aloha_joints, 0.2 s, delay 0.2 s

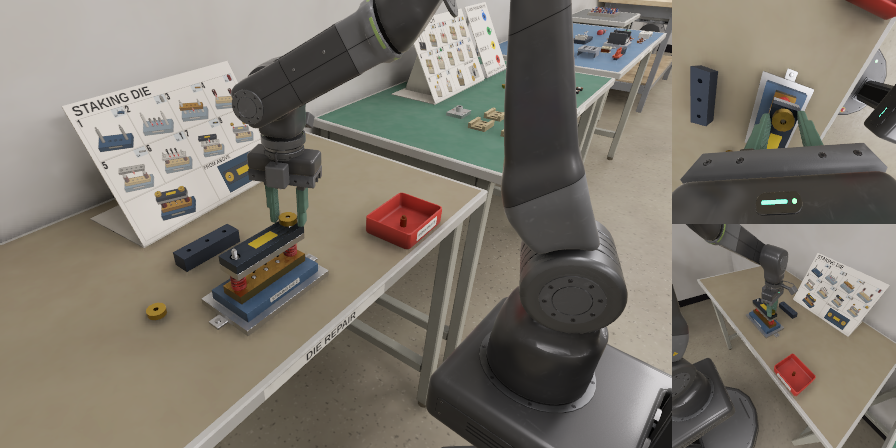R joints -24 27 94 0 59 86, 482 113 126, 0 0 -100, -88 -47 0, 39. Torso joints 439. Base. Camera -36 546 544, 57 -61 -54, -73 -68 0
[-0.411, 0.463, 1.645, 0.000, 1.033, 1.494, 0.35, 0.439, 0.000, 0.000, 0.000]

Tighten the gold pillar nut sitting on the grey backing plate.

[-0.413, 0.465, 1.642, 0.000, 1.035, 0.658, 0.35, 0.439, 0.000, 0.000, 0.000]
